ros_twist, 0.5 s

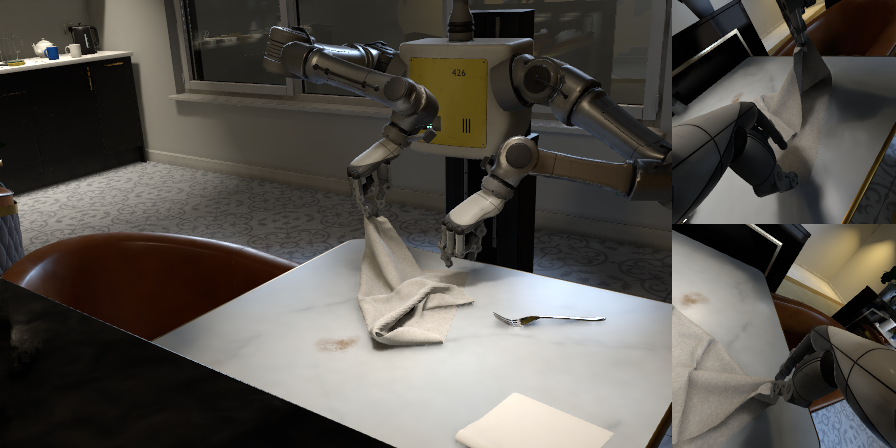R 541 64 137, 0 0 -100, 79 -61 0, 0, tips 18 44 133, 21 57 135, 7 48 68, -11 46 60. L 472 233 44, -9 -12 -99, -90 44 3, 22, tips 14 -24 134, 17 -77 136, 7 -47 80, -11 -43 72. Camera 1631 878 588, -72 -61 -33, -62 78 -6

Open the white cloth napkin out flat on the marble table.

right_twist: {linear: {x: 0.000, y: 0.000, z: 0.000}, angular: {x: 0.00, y: 0.00, z: 0.00}}
right_gripper: {position: 0.000}
right_thumb: {thumb_x: 0.002, thumb_y: 0.003, thumb_z: -0.001}
right_index: {index_x: 0.000, index_y: -0.002, index_z: -0.001}
right_middle: {middle_x: 0.000, middle_y: 0.000, middle_z: 0.000}
right_ring: {ring_x: 0.000, ring_y: 0.000, ring_z: 0.000}
left_twist: {linear: {x: 0.005, y: -0.018, z: 0.003}, angular: {x: 0.16, y: -0.15, z: 0.00}}
left_gripper: {position: 0.022}
left_thumb: {thumb_x: 0.000, thumb_y: 0.000, thumb_z: 0.000}
left_index: {index_x: 0.000, index_y: 0.000, index_z: 0.000}
left_middle: {middle_x: 0.000, middle_y: 0.000, middle_z: 0.000}
left_ring: {ring_x: 0.000, ring_y: 0.000, ring_z: 0.000}
